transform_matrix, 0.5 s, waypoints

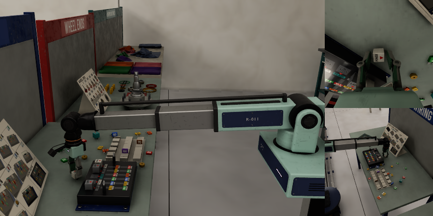R 922 -76 886, 0 0 -100, 69 -72 0, 42. Base. Camera 556 1092 1578, 0 -95 -32, -100 -1 2
matrix: 0.721 0.693 0.004 0.922 0.693 -0.721 0.001 -0.076 0.003 0.002 -1.000 0.886; gripper: 0.042
base: 0.000 0.000 0.000

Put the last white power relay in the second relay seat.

matrix: 0.721 0.693 0.003 0.922 0.693 -0.721 0.001 -0.075 0.003 0.001 -1.000 0.887; gripper: 0.015
